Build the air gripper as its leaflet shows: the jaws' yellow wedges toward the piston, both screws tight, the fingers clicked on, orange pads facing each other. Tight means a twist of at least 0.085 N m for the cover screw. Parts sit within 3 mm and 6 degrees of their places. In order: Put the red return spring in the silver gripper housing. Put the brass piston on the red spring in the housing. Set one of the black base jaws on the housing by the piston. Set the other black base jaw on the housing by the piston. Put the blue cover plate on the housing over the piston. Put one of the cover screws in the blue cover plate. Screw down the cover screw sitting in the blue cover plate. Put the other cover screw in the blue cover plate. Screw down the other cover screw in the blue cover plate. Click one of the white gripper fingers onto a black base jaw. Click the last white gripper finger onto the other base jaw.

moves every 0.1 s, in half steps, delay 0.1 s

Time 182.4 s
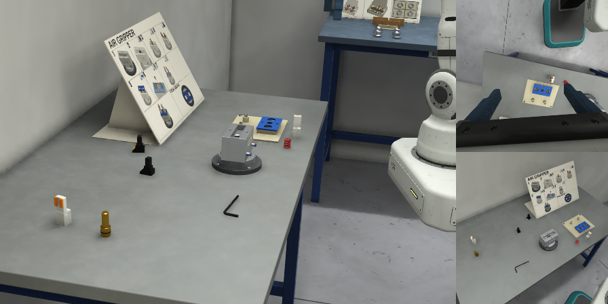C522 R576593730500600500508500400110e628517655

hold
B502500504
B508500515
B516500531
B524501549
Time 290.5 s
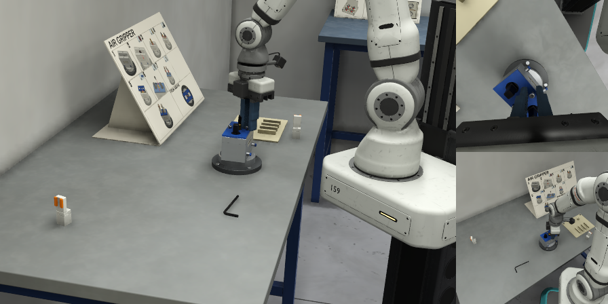C522 R521648653500600500566500425011e575518629

R504500495500610500500
R504500495500618500500
R502500494500620500500
R499500496500620500497
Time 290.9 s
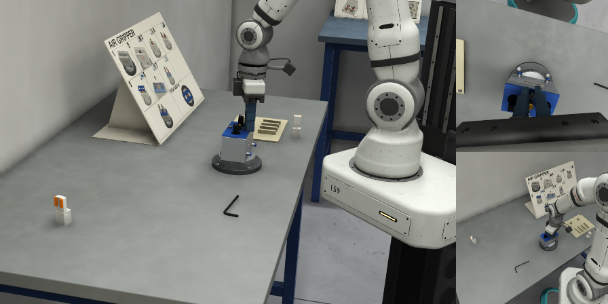C522 R521648652500600500487500401009e576518629

R498500495500618500500
R497500497500618500500
R496500499500620500500
R496500499500604500505
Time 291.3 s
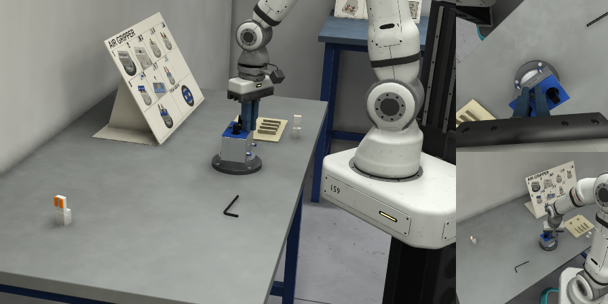C522 R520648651500600500414500448009e576518628

R499498502500520500500
R503498503500430500500
R505498504500388500500
R503500503500382500500
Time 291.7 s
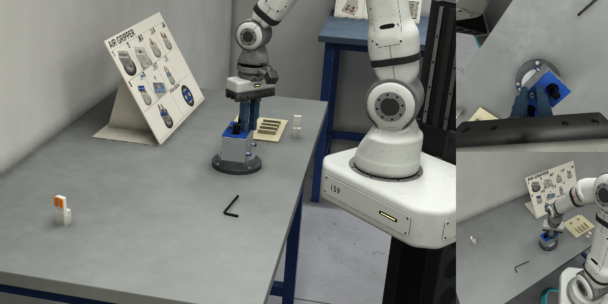C522 R521648651500600500432500427014e576518628

R502500505500382500500
R502500507501380498500
R500500506501380498500
R498500506500382500500
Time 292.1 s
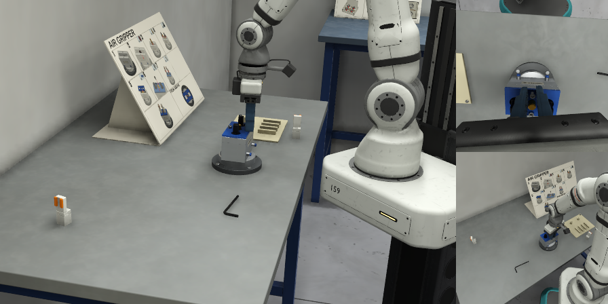C522 R521648652500600500514500401014e576518629

R498500506500382500500
R497498503500398500494
R498500499500480500500
R501500496500568500500
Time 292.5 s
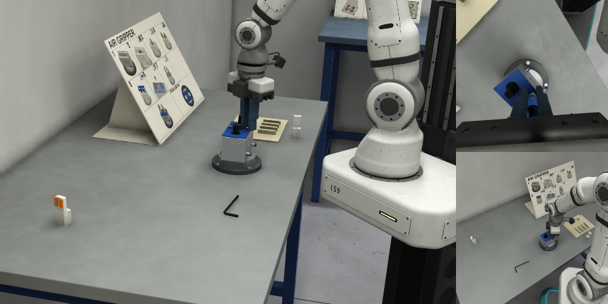C522 R520648653500600500566500425010e575518629

R503500497500610500500
R503500497500620500500
R501500496500620500497
R499500496500618500500
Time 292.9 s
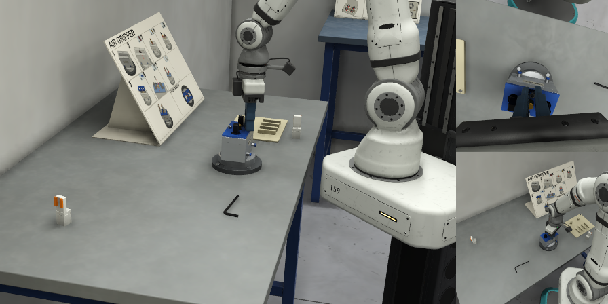C522 R521648652500600500487500401009e576518629

R499500496500618500500
R498500495500620500500
R497500497500620500500
R499500497500602500506
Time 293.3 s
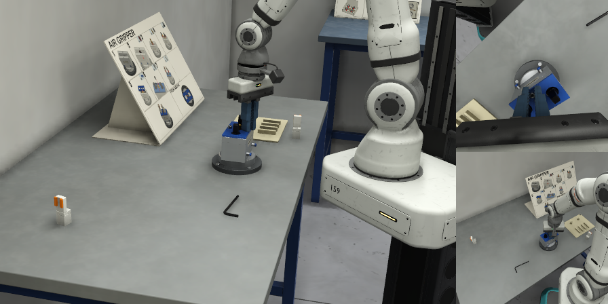C522 R520648651500600500414500448009e576518628

R500500500500520500500
R504500501500432500500
R505500504500388500500
R505500504500380500500
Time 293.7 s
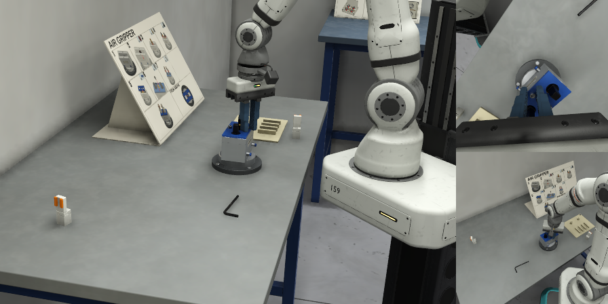C522 R521648651500600500432500427015e576518628

R502500505500382500500
R502500505500382500500
R501500504501380498500
R499500504501380498500
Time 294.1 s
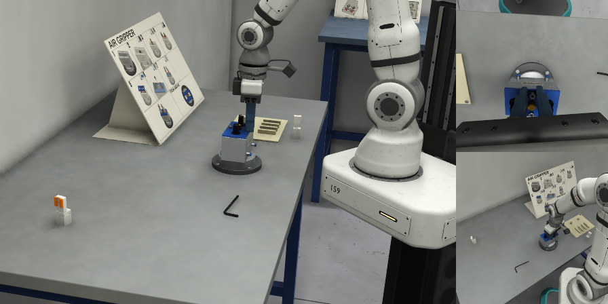C522 R521648652500600500514500401015e576518629

R498500506500382500500
R498500506500398500493
R500500500500480500500
R501500496500568500500
